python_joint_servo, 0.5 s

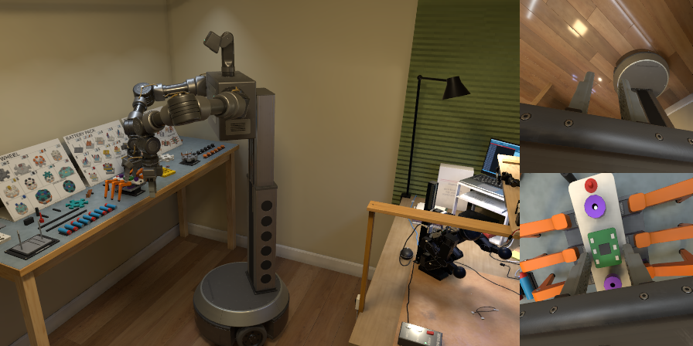R joints 87 6 -120 85 -68 -16 32, 554 -129 88, 23 -19 -96, -65 -76 0, 45. L joints 106 52 -123 116 -68 0 -39, 447 371 200, 0 0 -100, -17 -99 0, 34. Torso joints 885. Base. Camera 445 2007 900, -25 -90 -36, -96 26 0
right.servo_j([1.515, 0.097, -2.103, 1.489, -1.185, -0.272, 0.560])
right.gripper.move(0.045)
left.servo_j([1.854, 0.915, -2.152, 2.031, -1.178, 0.002, -0.678])
left.gripper.move(0.034)
torso.move(0.885)
base.move(0.000, 0.000, 0.000)

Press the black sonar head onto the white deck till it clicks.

right.servo_j([1.625, 0.161, -2.057, 1.630, -1.246, -0.209, 0.611])
left.servo_j([1.856, 0.913, -2.156, 2.034, -1.175, 0.001, -0.675])
base.move(0.000, 0.000, -0.001)
